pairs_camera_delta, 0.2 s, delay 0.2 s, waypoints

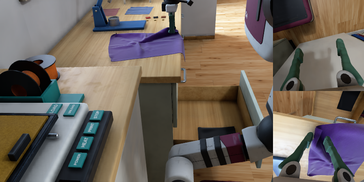R 171 -300 1289, 9 84 54, -20 54 -81, 34. L 120 378 747, 9 84 53, -14 54 -83, 100. Camera 1239, -9 -84 -53

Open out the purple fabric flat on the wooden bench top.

R: position x=-9 y=-28 z=-10 rotation rx=-1.0 ry=-2.9 rz=-2.5 | L: position x=+0 y=+0 z=+0
